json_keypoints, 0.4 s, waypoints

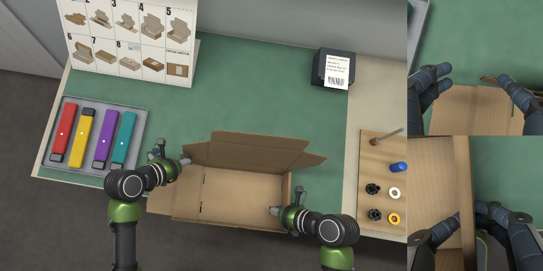R 582 -120 791, 22 -1 -97, 11 -99 4, 3, tips 0 -16 144, 12 5 145, -12 4 145. L 672 245 847, 51 0 -86, 13 -99 8, 61, tips 0 40 148, 12 -39 146, -12 -38 147. Base. Camera 509 127 1760, 25 4 -97, 18 -98 1
{"right": {"points": [555.2, -119.1, 907.8, 580.6, -108.7, 790.4, 583.1, -132.0, 791.3], "thumb": [0.0, -15.6, 144.0], "index": [11.5, 5.2, 145.1], "middle": [-11.5, 4.5, 145.3]}, "left": {"points": [610.5, 245.4, 949.8, 677.0, 205.4, 849.7, 666.6, 285.4, 843.5], "thumb": [0.0, 39.7, 147.6], "index": [11.5, -38.5, 146.5], "middle": [-11.5, -38.1, 146.5]}, "base": [0.0, 0.0, 0.000]}

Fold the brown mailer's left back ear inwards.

{"right": {"points": [558.2, -117.9, 906.4, 582.2, -109.7, 788.7, 584.5, -129.5, 789.4], "thumb": [0.0, 4.2, 134.6], "index": [11.5, -13.9, 134.5], "middle": [-11.5, -9.2, 138.2]}, "left": {"points": [627.4, 259.3, 945.5, 687.5, 225.2, 839.1, 681.3, 306.9, 841.0], "thumb": [0.0, 40.6, 145.6], "index": [11.5, -38.8, 146.5], "middle": [-11.5, -37.7, 146.5]}, "base": [-0.2, 0.1, 0.000]}
